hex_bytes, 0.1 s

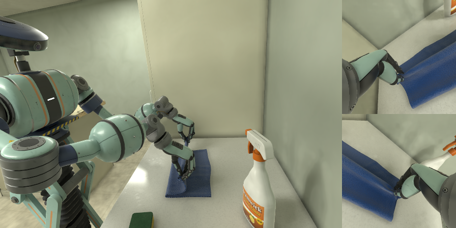R -1 414 571, -3 100 0, 99 3 -12, 0, tips 15 35 125, 21 49 125, 5 49 124, -12 47 122. L 35 416 834, 3 100 -2, -99 3 14, 0, tips 15 -36 125, 22 -51 126, 2 -47 125, -12 -47 122. Camera 1401, -4 31 95, 99 12 0

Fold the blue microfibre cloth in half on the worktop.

80286F855800800800FF080080080080080080080080080080080080080679B855800800800FFF800800800800800800800800800800800800
